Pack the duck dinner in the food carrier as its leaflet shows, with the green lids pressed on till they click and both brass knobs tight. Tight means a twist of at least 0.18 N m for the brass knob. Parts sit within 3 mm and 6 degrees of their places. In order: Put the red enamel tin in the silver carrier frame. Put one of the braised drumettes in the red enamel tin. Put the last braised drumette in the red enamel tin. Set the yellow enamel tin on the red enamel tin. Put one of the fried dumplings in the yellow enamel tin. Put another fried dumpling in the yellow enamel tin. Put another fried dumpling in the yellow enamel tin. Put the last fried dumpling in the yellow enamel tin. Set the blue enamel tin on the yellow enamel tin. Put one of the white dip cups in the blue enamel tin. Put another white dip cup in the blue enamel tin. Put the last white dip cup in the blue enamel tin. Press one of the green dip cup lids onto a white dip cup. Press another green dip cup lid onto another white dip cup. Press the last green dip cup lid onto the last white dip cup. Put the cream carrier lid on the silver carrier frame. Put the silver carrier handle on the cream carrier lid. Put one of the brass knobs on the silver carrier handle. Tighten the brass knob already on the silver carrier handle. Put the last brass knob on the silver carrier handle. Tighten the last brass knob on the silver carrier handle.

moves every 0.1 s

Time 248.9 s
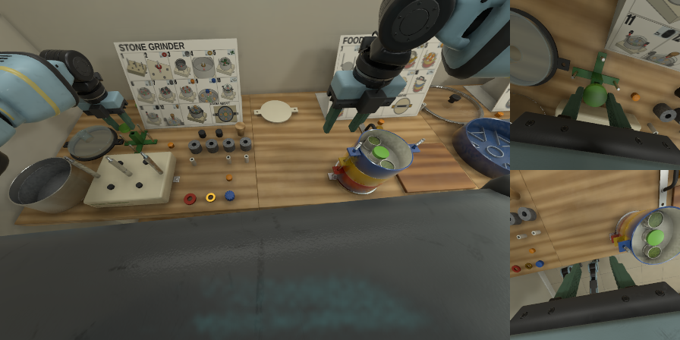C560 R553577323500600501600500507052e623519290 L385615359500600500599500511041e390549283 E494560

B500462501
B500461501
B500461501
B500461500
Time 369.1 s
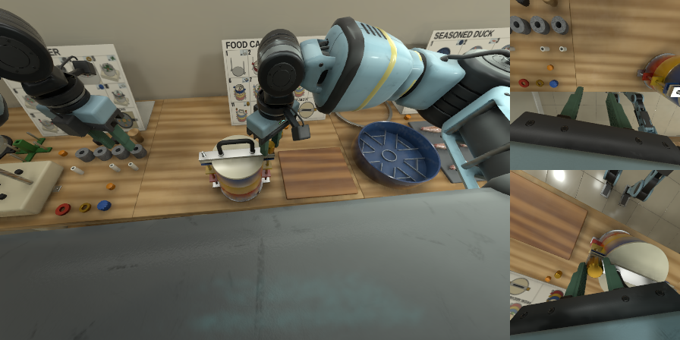C560 R512592319500600500427500431026e589544312 L421583314500600500599500487043e368539259 E494560

hold
hold
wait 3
R500500500500503500500
R500501500500509500500
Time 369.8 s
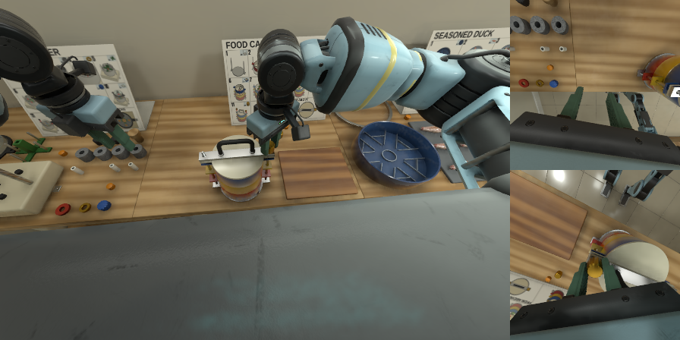C560 R512592319500600500426500432026e589544312 L421583314500600500599500487043e368539259 E494560

R500502500500516500500
R500503500500522500500
R500502500500526500500
R500502500500528500500
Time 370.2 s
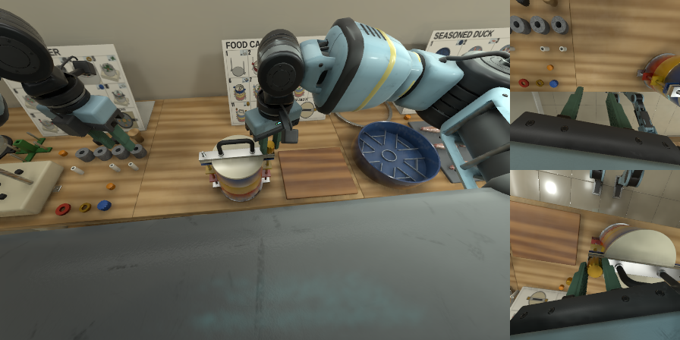C560 R512592320500600500412500453026e589544312 L421583314500600500599500487043e368539259 E494560

R500502500500528500500
R500502500500528500500
R500502500500528500500
R500502500500528500500
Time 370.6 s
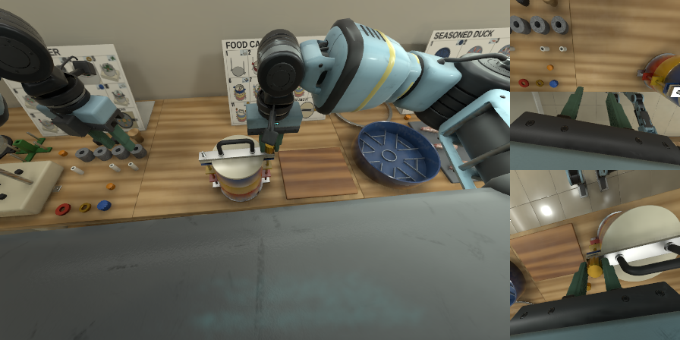C560 R512592319500600500400500497026e588545312 L421583314500600500599500487043e368539259 E494560

R500502500500528500500
R500502500500528500500
R500501500500528500500
R499501500500528500500
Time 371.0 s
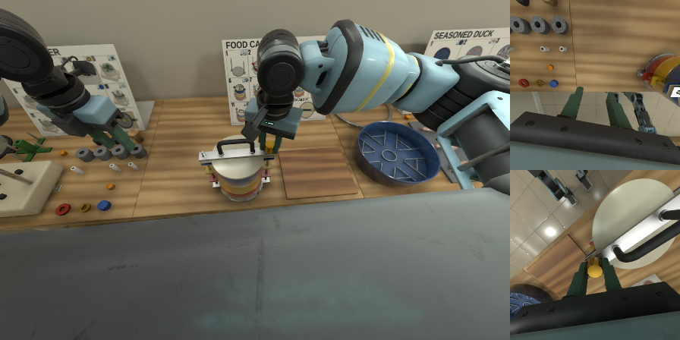C560 R512592319500600500408500538026e588546312 L421583314500600500599500487043e368539259 E494560

R499502500500527500500
R500502500500527500500
R500502500500528500500
R500501500500528500500
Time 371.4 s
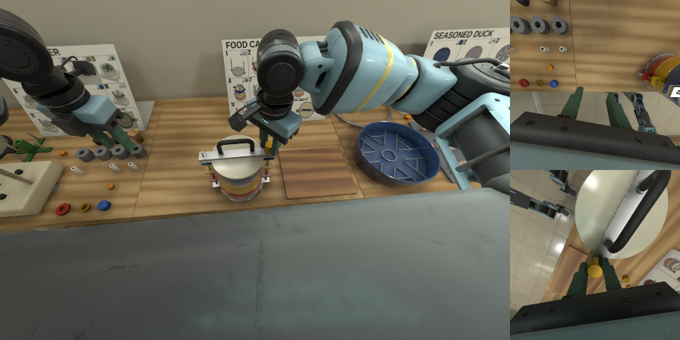C560 R512592319500600500430500572026e588547312 L421583314500600500599500487043e368539259 E494560

R499502500500528500500
R499502500500528500500
R499501500500527500500
R500501500500527500500
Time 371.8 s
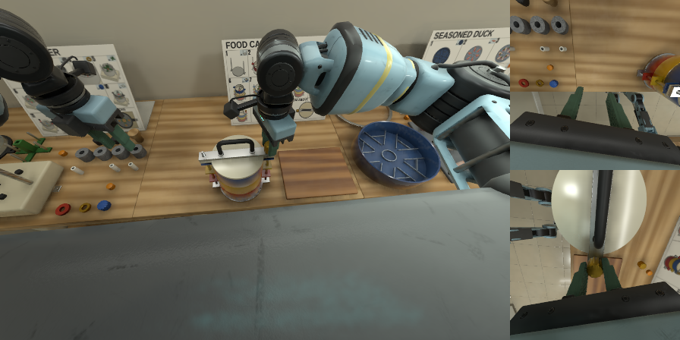C560 R512592319500600500465500594026e588548312 L421583314500600500599500487043e368539259 E494560

R500502500500528500500
R499502500500528500500
R499501500500527500500
R499501500500527500500
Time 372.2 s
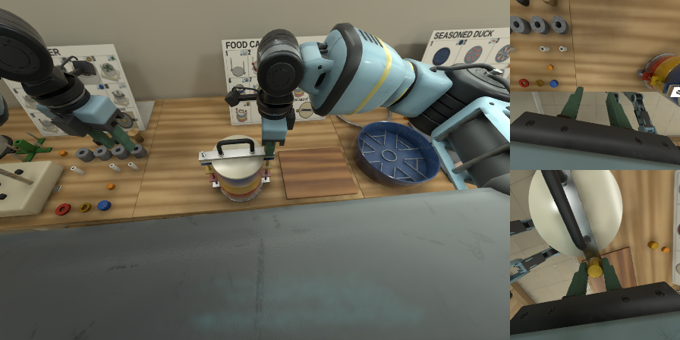C560 R512592319500600500505500600026e588549312 L421583314500600500599500487043e368539259 E494560

R500502500500528500500
R500502500500528500500
R500502500500527500500
R499501500500527500500
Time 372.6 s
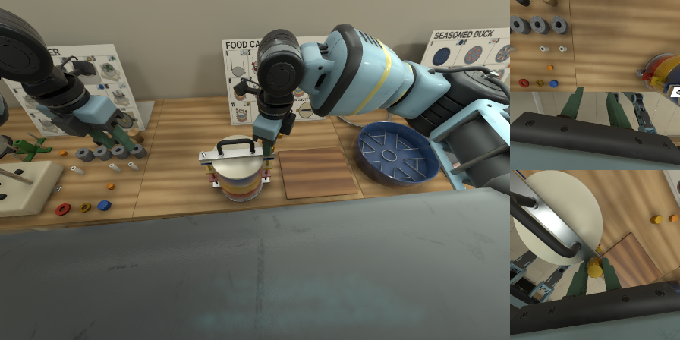C560 R512592319500600500545500589026e588550312 L421583314500600500599500487043e368539259 E494560

R499501500500527500500
R500501500500527500500
R500502500500528500500
R500502500500528500500
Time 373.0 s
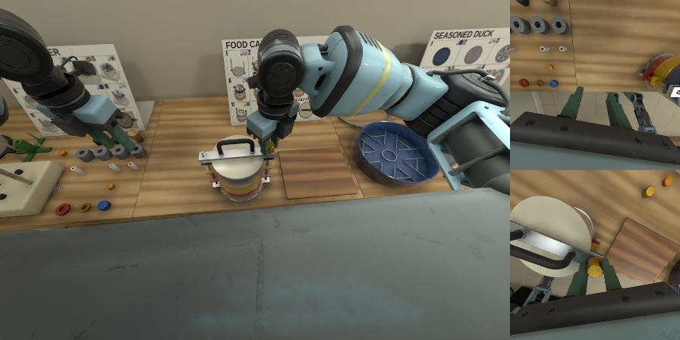C560 R512592319500600500577500564026e588551312 L421583314500600500599500487043e368539259 E494560

R500501500500527500500
R500501500500527500500
R500502500500527500500
R500502500500527500500
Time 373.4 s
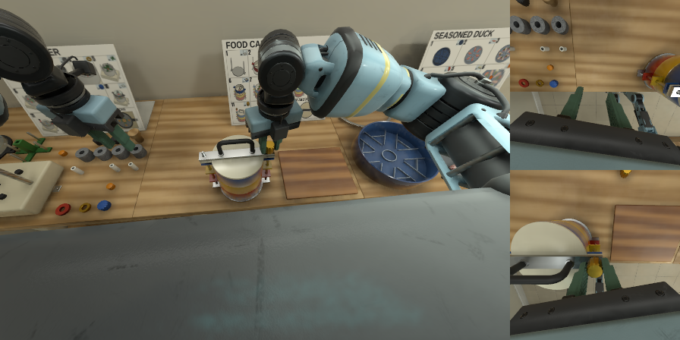C560 R512592319500600500596500528026e588552312 L421583314500600500599500487043e368539259 E494560

R500501500500527500500
R500501500500528500500
R500502500500528500500
R500502500500527500500
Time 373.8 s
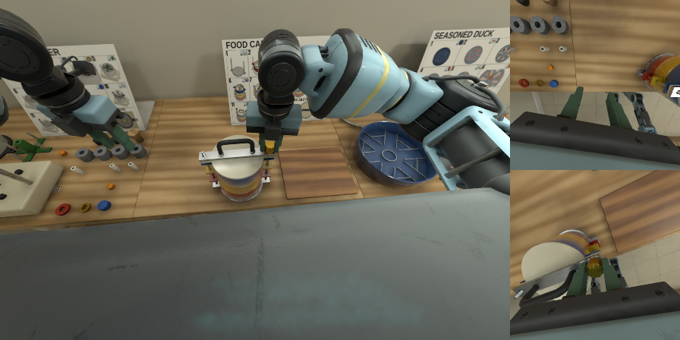C560 R512592319500600500599500487026e587553312 L421583314500600500599500487043e368539259 E494560

R500501500500527500500
R500501500500527500500
R500501500500527500500
R500502500500527500500
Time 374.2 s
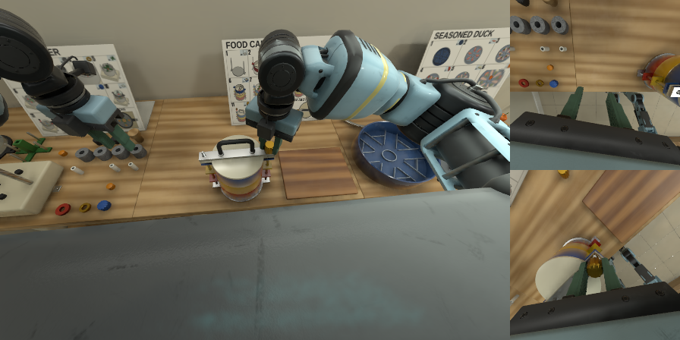C560 R512592319500600500586500449026e587555311 L421583314500600500599500487043e368539259 E494560

R500502500500528500500
R500501500500528500500
R500501500500527500500
R500502500500527500500
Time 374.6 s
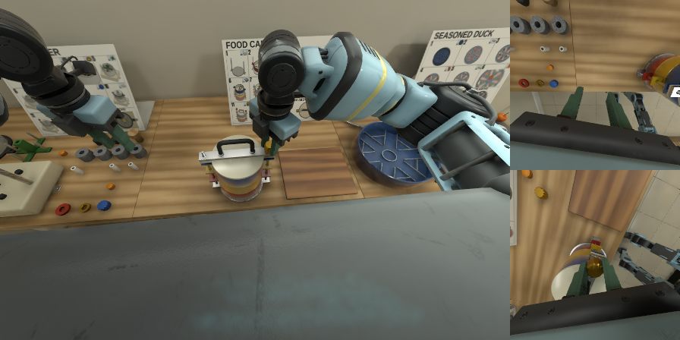C560 R512592319500600500558500418026e587556311 L421583314500600500599500487043e368539259 E494560

R500502500500524500500
R500501500500519500500
R500501500500512500500
R500501500500505500500
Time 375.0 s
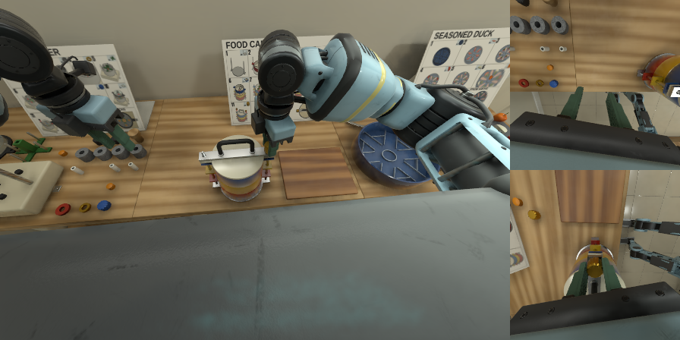C560 R512592319500600500534500406026e586557311 L421583314500600500599500487043e368539259 E494560

hold
hold
R500500500500500500515
R500500501500498500508e502492501
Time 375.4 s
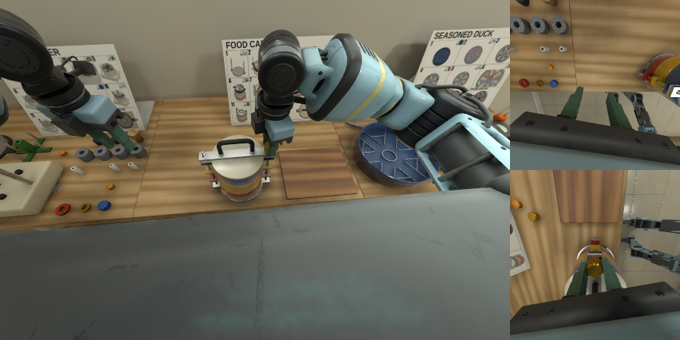C560 R512592319500600500531500405032e586557311 L421583314500600500599500487043e368539259 E494560

R500500500500490500500e505482502
R500499500500480500500e506477502
R500500499500467500500e504484502
R501500500500456500500e502493501
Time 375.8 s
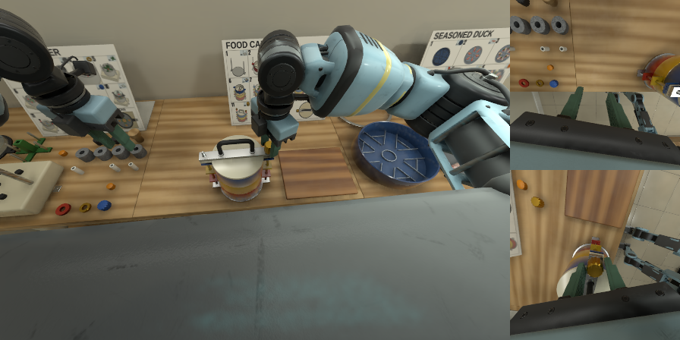C560 R512592319500600500557500418034e588550312 L421583314500600500599500487043e368539259 E494560

R501500500499451500500e501497500
R500498500500451500500
R499500500500451500500
R499501500500450500500
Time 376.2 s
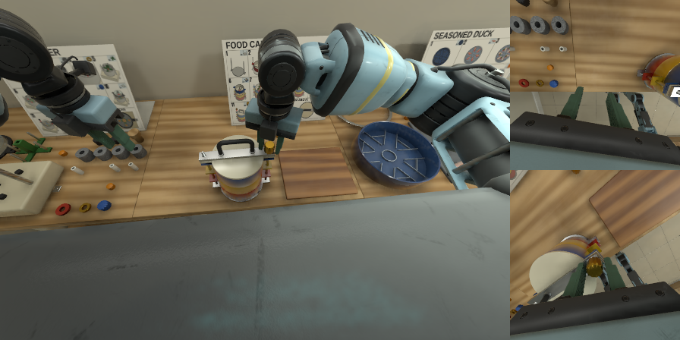C560 R512592319500600500597500477034e588549312 L421583314500600500599500487043e368539259 E494560

R500500500500450500500
R500500500500451500500
R500500500500451500500e500495501
R500500500500451500500
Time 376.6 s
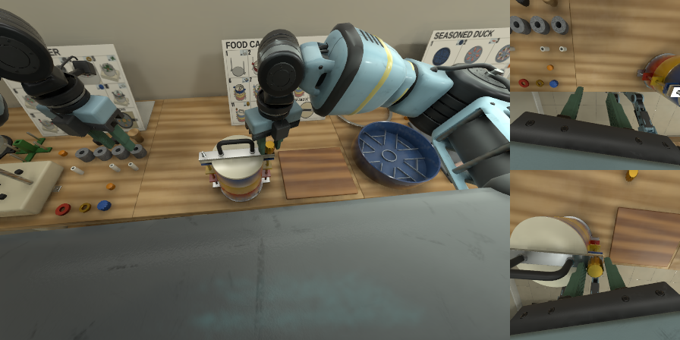C560 R512592319500600500587500549034e588548312 L421583314500600500599500487043e368539259 E494560

R500500500500451500500
R500499500500450500500
R500500500500450500500
R500501500500451500500e500496500
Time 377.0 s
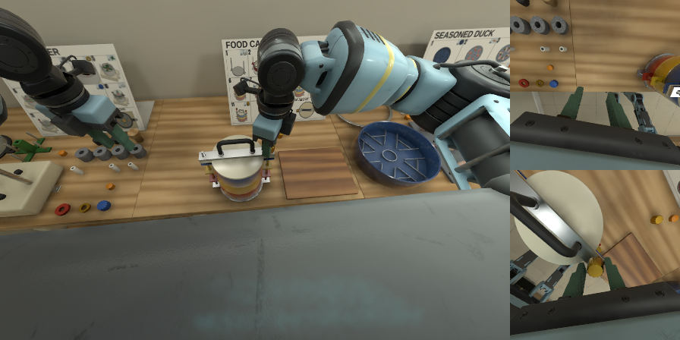C560 R512591319500600500532500595034e588547312 L421583314500600500599500487043e368539259 E494560

R500501501500451500500
R500500501501451500500
R500500500500451500500
R500500499500450500500
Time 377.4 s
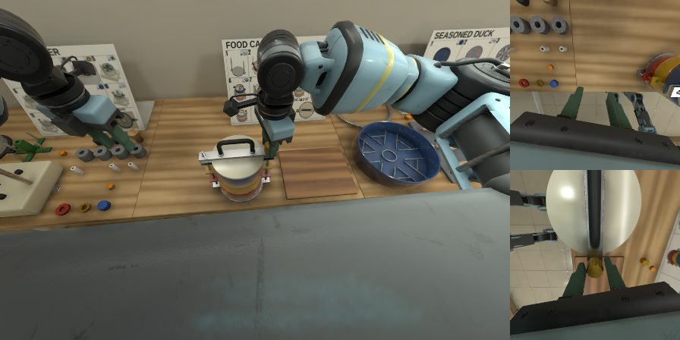C560 R512592319500600500460500592034e588547312 L421583314500600500599500487043e368539259 E494560

R500500500500450500500
R500500500500451500500e500496500
R500500500500451500500e501495500
R500500500501451500500
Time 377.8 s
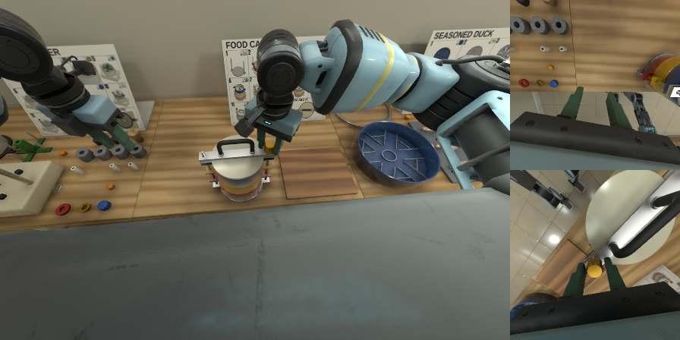C560 R512592319500600500409500540034e588546312 L421583314500600500599500487043e368539259 E494560

R500500500500451500500
R500500500500450500500
R500500500500450500500
R500500500500453500500
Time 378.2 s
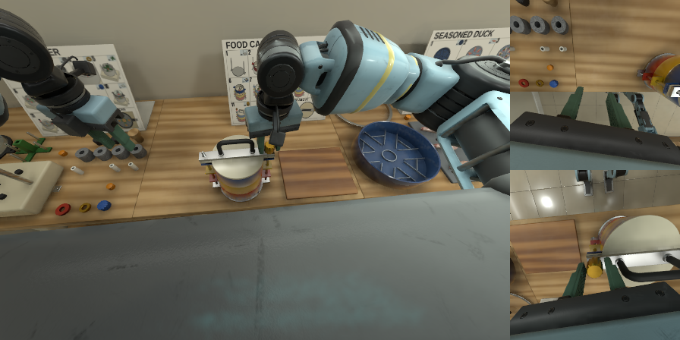C560 R512592319500600500403500477034e588546312 L421583314500600500599500487043e368539259 E494560

R500500500500462500500e501496500
R500500500500473500500
R500499500500485500500
hold
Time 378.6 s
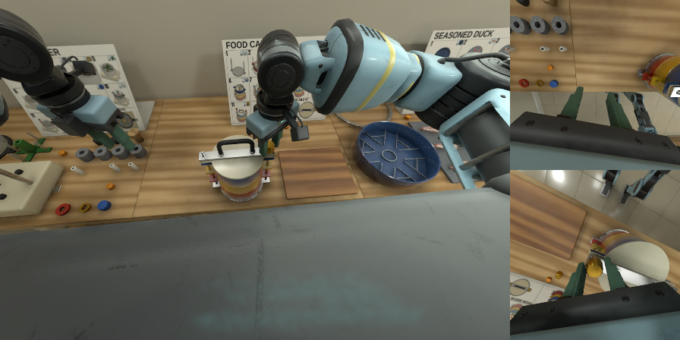C560 R512592319500600500427500432034e588545312 L421583314500600500599500487043e368539259 E494560

hold
R500501500500500500497
hold
R501500500
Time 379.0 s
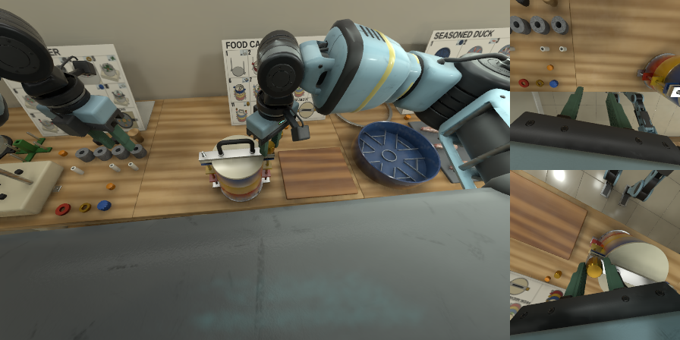C560 R512592319500600500427500431031e588545312 L421583314500600500599500487043e368539259 E494560

R501500500500501500469
hold
R500500500500500500500
hold
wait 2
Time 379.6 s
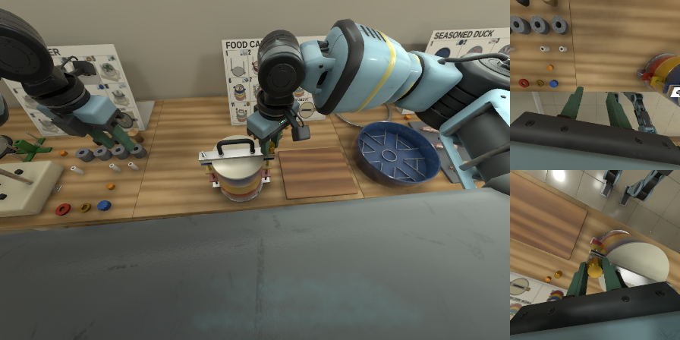C560 R512592319500600500427500432026e589545312 L421583314500600500599500487043e368539259 E494560

R500500500500503500500
R500501500500509500500
R500502500500514500500
R500502500500518500500
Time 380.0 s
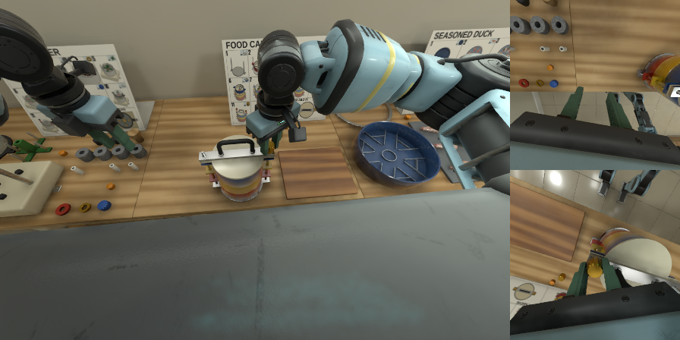C560 R512592319500600500421500438026e589545312 L421583314500600500599500487043e368539259 E494560

R500502500500520500500
R500502500500521500500
R500502500500521500500
R500502500500521500500
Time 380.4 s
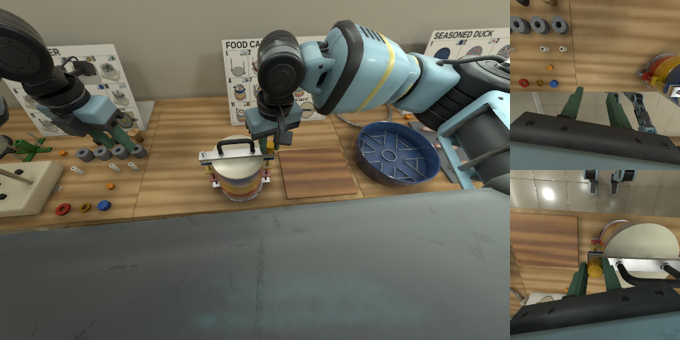C560 R512592319500600500407500464026e588546312 L421583314500600500599500487043e368539259 E494560

R500502500500521500500
R500501500500521500500
R500501500500521500500
R500502500500521500500
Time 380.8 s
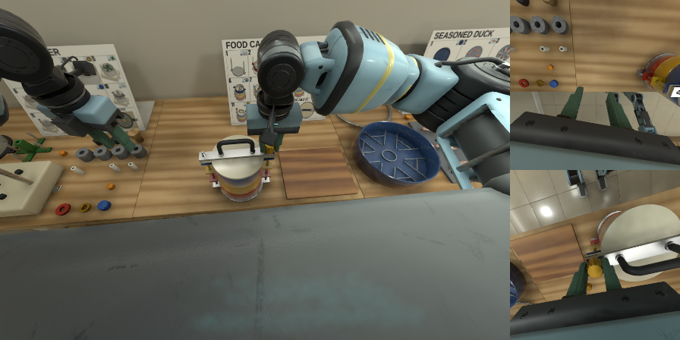C560 R512592319500600500400500498026e588547312 L421583314500600500599500487043e368539259 E494560

R500502500500520500500
R500502500500520500500
R500502500500521500500
R500502500500521500500
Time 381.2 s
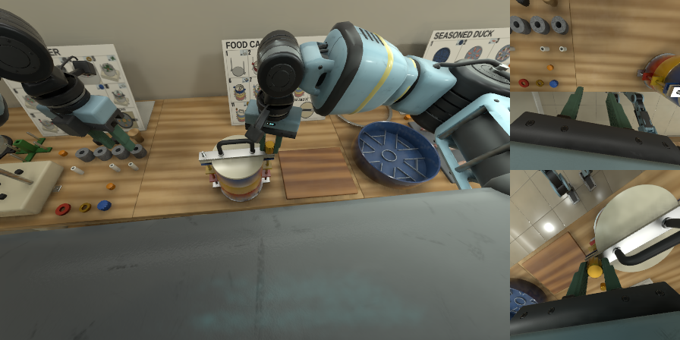C560 R512592319500600500403500524026e588547312 L421583314500600500599500487043e368539259 E494560

R500501500500520500500
R500501500500520500500
R500501500500521500500
R500502500500521500500
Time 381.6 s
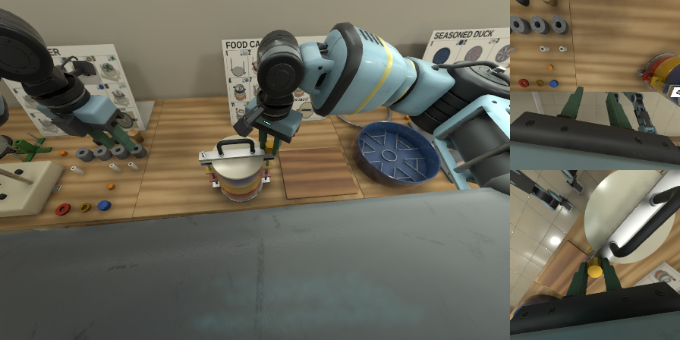C560 R512592319500600500415500552026e588548312 L421583314500600500599500487043e368539259 E494560

R500502500500521500500
R500501500500521500500
R500501500500520500500
R500502500500520500500
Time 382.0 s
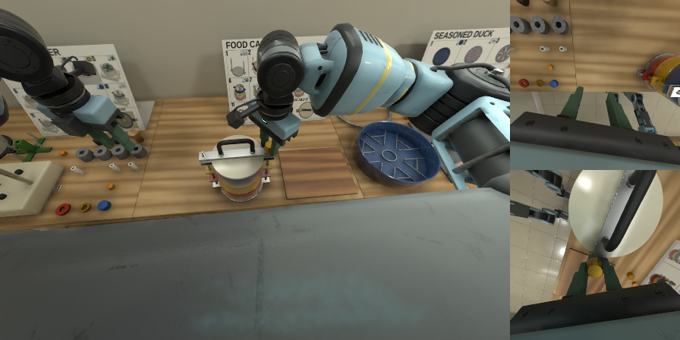C560 R512592319500600500438500578026e588549312 L421583314500600500599500487043e368539259 E494560

R500502500500521500500
R500502501500521500500
R500501501500521500500
R500501501500521500500
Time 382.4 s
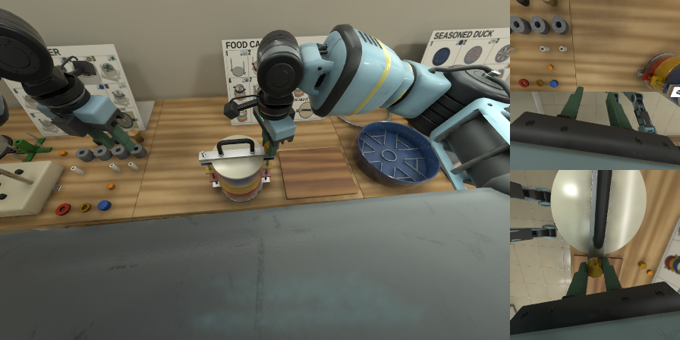C560 R512592320500600500465500594026e588549312 L421583314500600500599500487043e368539259 E494560

R500502500500520500500
R500502500500520500500
R500501501500520500500
R500501501500521500500
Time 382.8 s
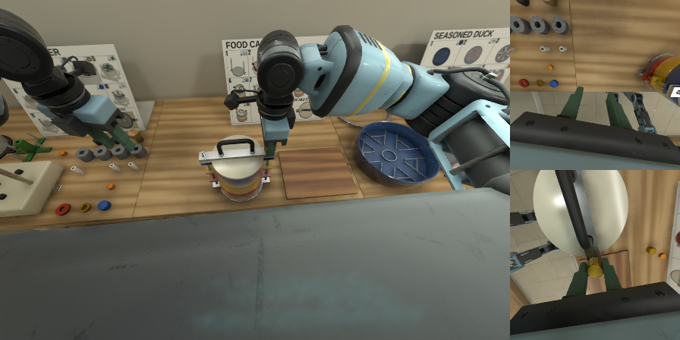C560 R512592319500600500494500600026e588550312 L421583314500600500599500487043e368539259 E494560

R500501501500521500500
R500501501500520500500
R500502501500520500500
R500502501500521500500
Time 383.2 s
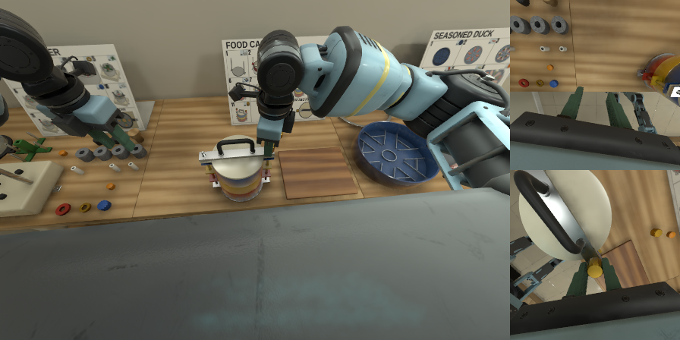C560 R512592320500600500525500597026e588551312 L421583314500600500599500487043e368539259 E494560

R500502501500521500500
R500501501500521500500
R500501501500517500500
R500502501500512500500
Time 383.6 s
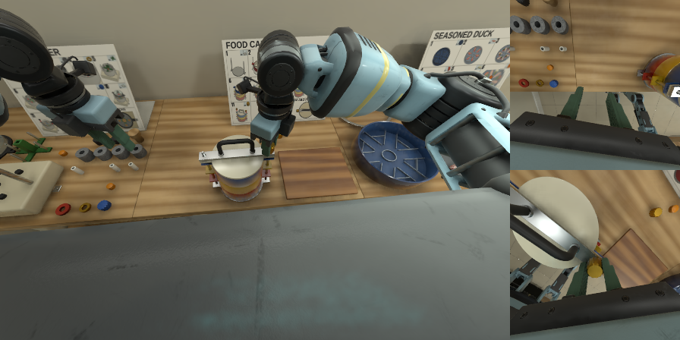C560 R512592320500600500550500587026e587552312 L421583314500600500599500487043e368539259 E494560

R500501501500508500500
R500501501500507500500
R500501501500507500500
R500502501500507500500
